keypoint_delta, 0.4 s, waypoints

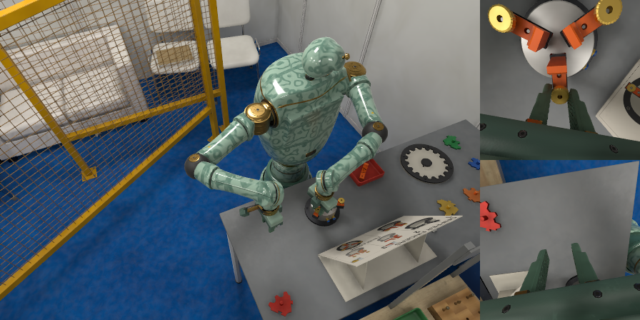R 50 1040 519, 1 100 0, -46 0 89, 35. L 260 1141 629, -1 100 1, 58 1 -82, 25. Base. Camera 2093, -4 79 62, 100 5 0

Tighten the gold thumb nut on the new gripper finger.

R500500500 L500500500469500496531501502 B500500500
